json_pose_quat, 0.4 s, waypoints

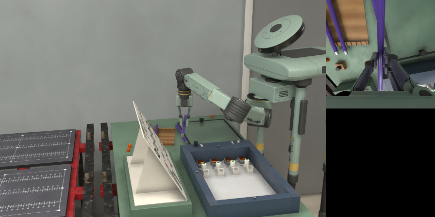R 574 -151 950, 0 -2 -100, -87 50 -1, 15. Base. Camera 1448 1579 1675, -38 -87 -32, -91 41 -2
{"arm": {"position": [0.574, -0.151, 0.950], "rotation": [0.004, 0.499, -0.866, 0.009], "gripper": 0.015}, "base": [0.000, 0.000, 0.000]}

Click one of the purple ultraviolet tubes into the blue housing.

{"arm": {"position": [0.551, -0.007, 0.957], "rotation": [0.012, 0.531, -0.847, 0.007], "gripper": 0.000}}
